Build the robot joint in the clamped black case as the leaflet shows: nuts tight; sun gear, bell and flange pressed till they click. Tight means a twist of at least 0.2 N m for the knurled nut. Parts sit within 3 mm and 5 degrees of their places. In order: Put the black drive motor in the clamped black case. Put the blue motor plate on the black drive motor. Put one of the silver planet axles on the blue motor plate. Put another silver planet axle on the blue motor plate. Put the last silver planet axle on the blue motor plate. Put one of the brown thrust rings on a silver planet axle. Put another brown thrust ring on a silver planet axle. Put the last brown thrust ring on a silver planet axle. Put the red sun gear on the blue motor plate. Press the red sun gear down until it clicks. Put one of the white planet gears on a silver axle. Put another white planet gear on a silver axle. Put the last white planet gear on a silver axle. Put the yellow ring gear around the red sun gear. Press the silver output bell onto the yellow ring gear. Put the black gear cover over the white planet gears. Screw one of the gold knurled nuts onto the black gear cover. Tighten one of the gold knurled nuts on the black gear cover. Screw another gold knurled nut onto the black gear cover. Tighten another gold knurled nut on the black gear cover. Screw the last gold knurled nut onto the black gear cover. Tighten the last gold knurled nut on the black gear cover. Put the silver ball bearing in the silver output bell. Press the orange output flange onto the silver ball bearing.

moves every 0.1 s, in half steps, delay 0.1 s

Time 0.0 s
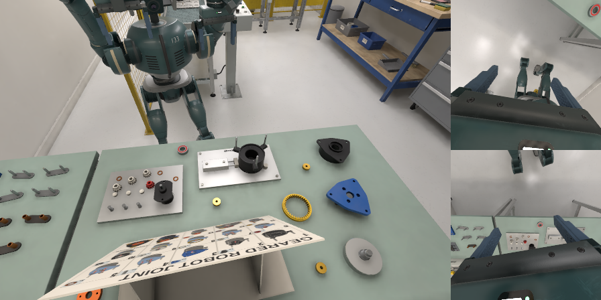C549 R427567418500600500593500536110e370537459 L493584450500600499407500464110e522548517

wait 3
R500502500e496492501 L500502500e503494501
Re493484500 Le506488501
Re490480499 Le507486500
Re492480498 Le507484500
Re490476499 Le508482502
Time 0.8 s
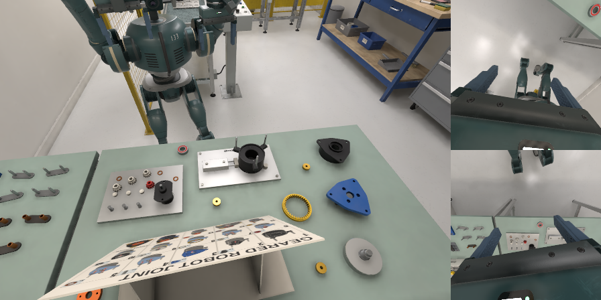C549 R427567418500600500593500536110e368535459 L493585450500600499407500464110e523546517

Re489472498 Le508478502
Re489470498 Le510476501
Re489468498 Le510474501
Re489464498 Le510472501
Re489462495 Le512470499
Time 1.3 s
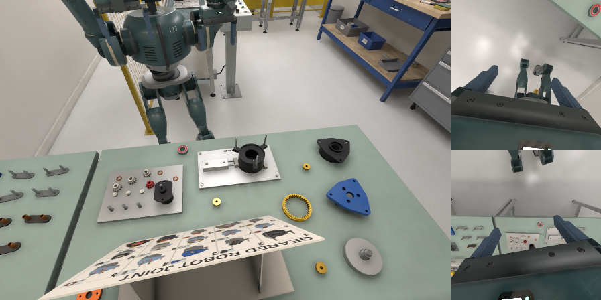C549 R427567418500600501593500536110e365525458 L493585450500600499407500464110e526539517

Re489462495 Le511468498
R501502497e491462494 L500502500e511468498
Re494462494 Le509468496
Re494462494 Le509470496
Re494462494 Le509470496
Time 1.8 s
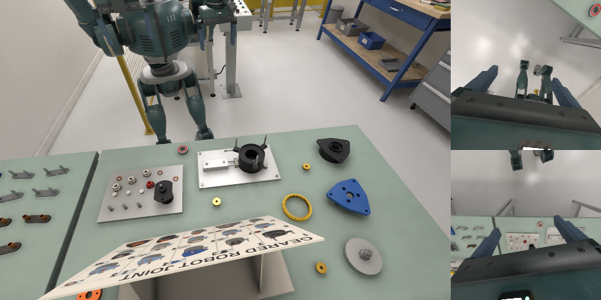C549 R428567418500600500593500536110e363517457 L493585450500600500407500464110e528532517

Re494462492 Le508468494
Re494462492 Le507468493
Re497462492 Le507468493
Re500462493 Le507468493
R500498500e500462493 Le507468493
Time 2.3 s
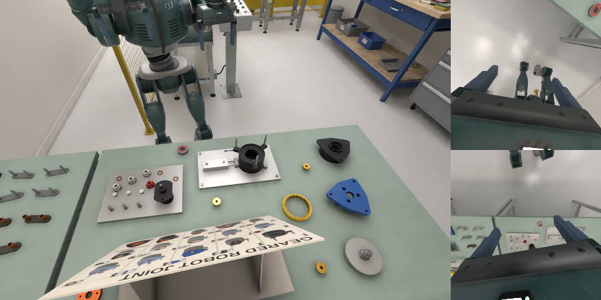C549 R427567418500600501593500536110e362506455 L493585450500600500407500464110e530523515

Re500462493 Le506468491
Re502462492 Le506468491
Re503464491 Le505468489
Re503466491 Le503468491
Re503470493 L500498500e503474491
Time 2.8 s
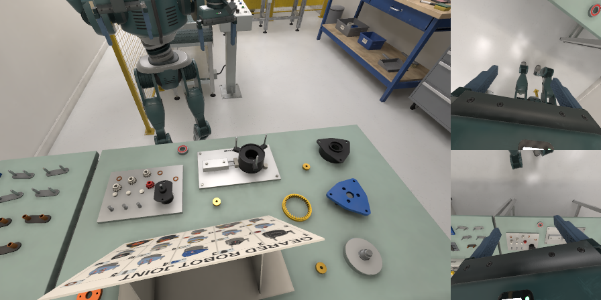C549 R427567418500600501593500536110e363496453 L493585450500600500407499464110e532514513

Re503476493 Le503480493
Re503482493 Le501484494
R500498500e502486496 Le501486494
Re501488497
hold
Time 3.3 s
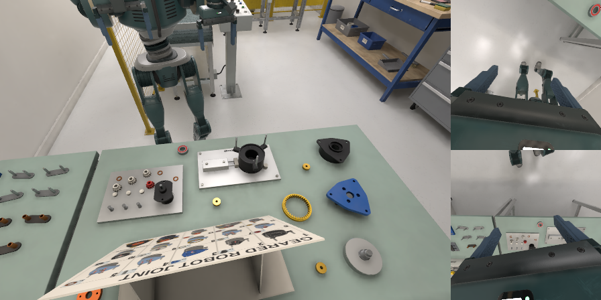C549 R427567418500600501593500536110e363490451 L493585450500600500407499464110e533509511

hold
hold
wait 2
B501502499
B504505497
B507508496
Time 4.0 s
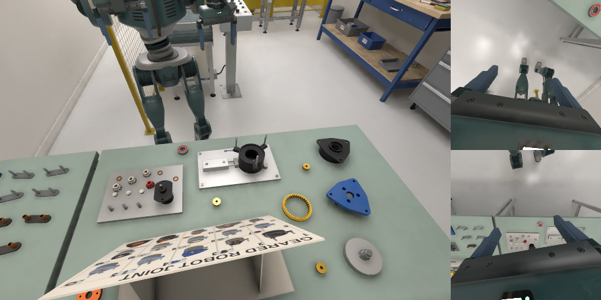C549 R427567418500600501593500536110e364489451 L493584450500600499407499464110e533508511

B509511494
B511514493
B513516491
B516519489
B518522488
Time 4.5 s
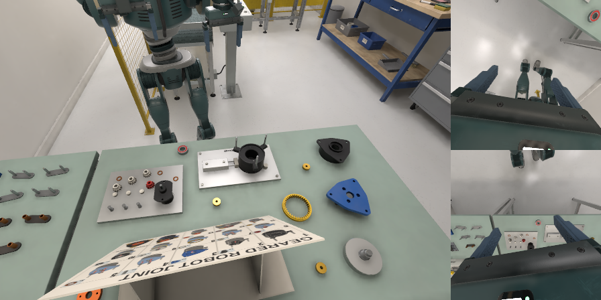C549 R433566415500600500594500534110e370489449 L499584446500600499406499466110e540508505

B520525487
B522527485
B524529484
B526531483
B527532482
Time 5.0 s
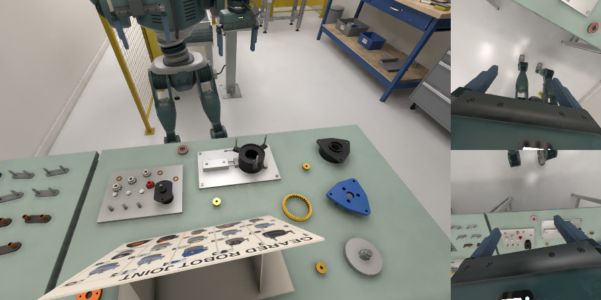C549 R444566409500600500596500529110e383489446 L512584436500600499404499471110e556508493

B529534481
B529536481
B531538480
B532538479
B533538478
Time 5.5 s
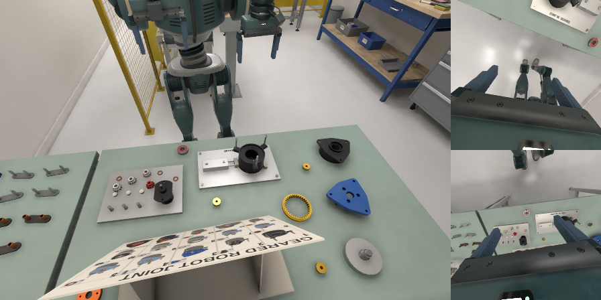C549 R459567399500600500598500522110e400489441 L528584421500600500402499478110e577508475

B533539478
B532539479
B532539479
B532538479
B532538479
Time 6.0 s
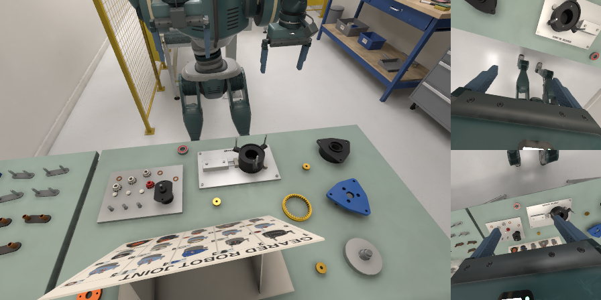C549 R475567386500600500599500514110e420489433 L546584403499600500401499486110e598508453

B531537479
B530536480
B529535480
B528534481
B527533482
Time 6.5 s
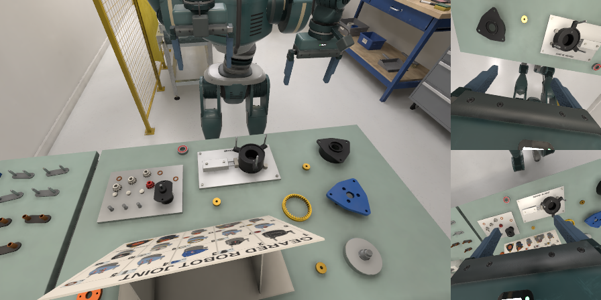C549 R489567374500600500600500506110e437489425 L561584385499600500400499494110e617508430

B525531484
B523528485
B521525486
B519523487
B517521488
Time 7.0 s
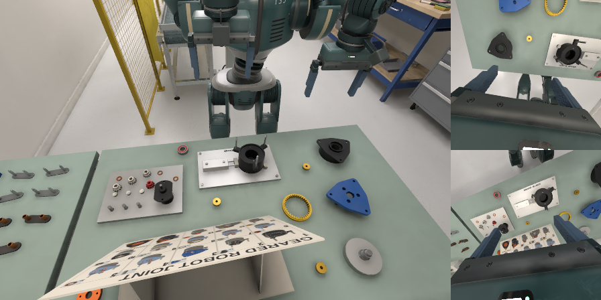C549 R499567363500600500600500500110e451489417 L572585369499600500400499500110e631508411

B515519490
B513516492
B510512493
B508509494
B505507496
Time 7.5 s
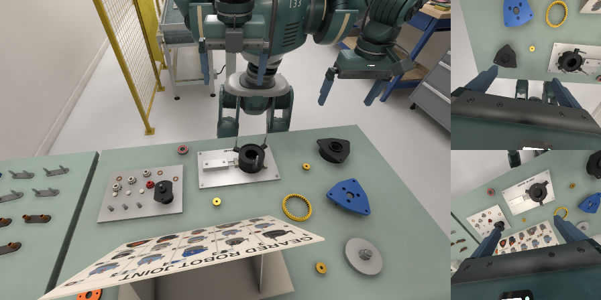C549 R505567356500600500600500496110e459489412 L578585360499600500400499504110e638508400

B503504498
hold
hold
hold
hold
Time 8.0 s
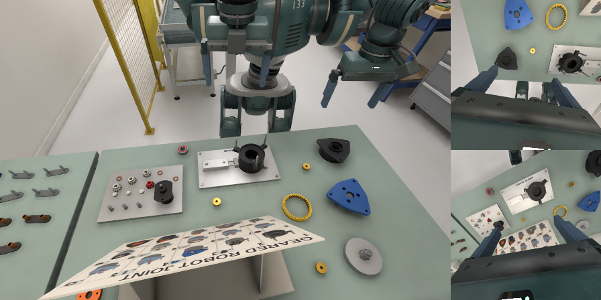C549 R506567355500600500600500496110e460489411 L579584358499600500400499504110e640508397

hold
R486516493500502500460e483512490 L508514483500492500500e505516487
R467532483500504500460e463526477 L515528466500484500500e511534473
R449552471500506500460e442544464 L523546444500476500500e515554461
R435566464500508500460e428560457 L530560427500468500500e515572454
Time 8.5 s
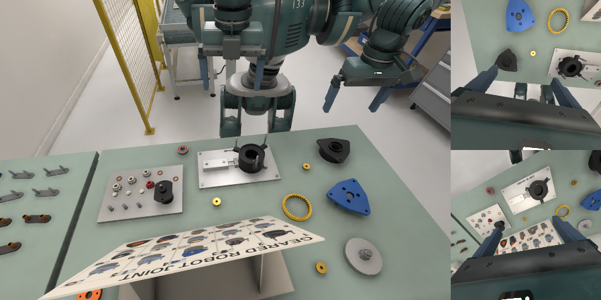C549 R503570353500600500600500494100e457492408 L580587355499600500400499499110e641512395

R428574461500508500460e424572459 L535566419502464499500e512576453
R427574460500508500460e427580463 L536566421499464498500e501564458
R427574463500508500463e431584469 L535562426499466498500e497558466
R428572464498508501500e438586476 L529552435499470498500e493546471
R429572463498508501500e446586484 L516530460
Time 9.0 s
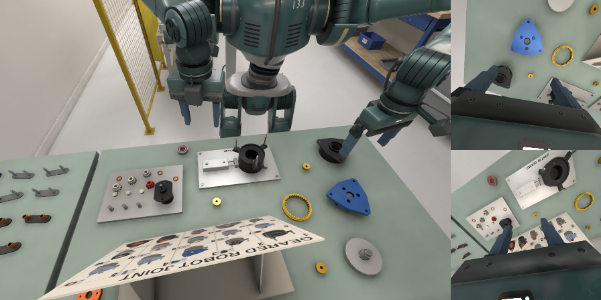C549 R484589343501600501599499487055e437512398 L589604334500600500405500467110e642530383

R428574461500508500500e452588486 L505510487498494501500
R428574461500508500500e459590489
R429572463498508501500e467584493
R428574461498508501500
R432570464498508501500
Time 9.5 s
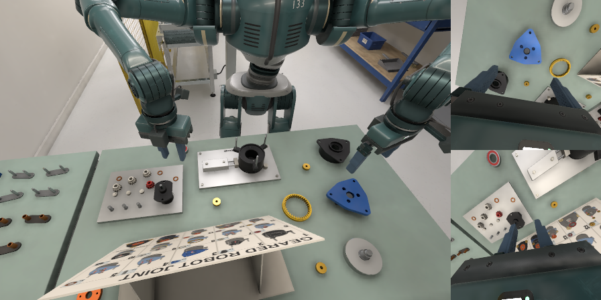C549 R464609333500600501598500479036e425535394 L591608329500600500408500460110e642533381

R449562474498506501500
R471550486
R488528493
hold
hold
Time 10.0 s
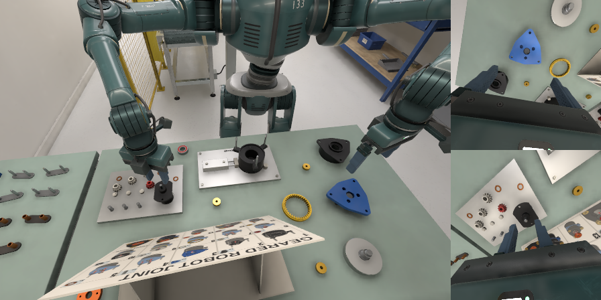C549 R453624327500600500597500475036e424544392 L591608329500600500408500460110e642533381

hold
R500516500500502500500
R500534500
R500540500
R501538497
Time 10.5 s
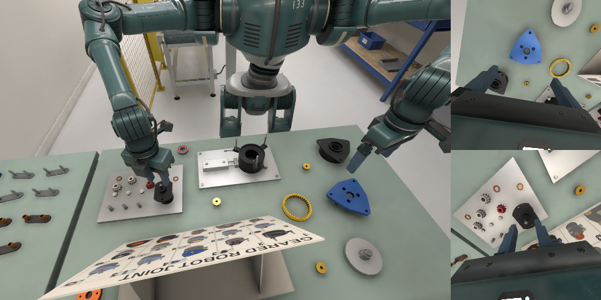C549 R453627327500600500597500475036e425545392 L591608329500600500408500460110e642533381

R502536499
R500534500
R500526500
R500518500
R500510500
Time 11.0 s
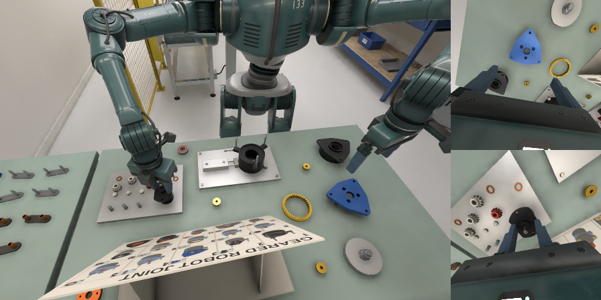C549 R453637327500600500597500475036e426550390 L591608329500600500408500460110e642533381

hold
hold
R500498500500500500475
hold
R500500500
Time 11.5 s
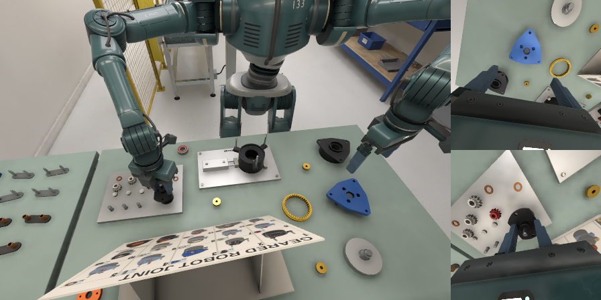C549 R453638327500600500597500475030e426550389 L591608329500600500408500460110e642533381

hold
hold
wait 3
R500486500
R507468503e497478507
R531452513e499470506
